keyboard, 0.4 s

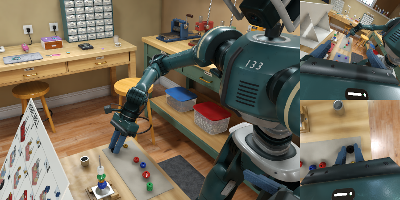R -131 615 843, -40 87 -29, -59 0 81, 24. L 147 384 387, -53 17 83, 82 -17 55, 110. Base. Camera 630, 0 44 90, 100 0 0

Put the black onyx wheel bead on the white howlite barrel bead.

R> r13 s1 x10
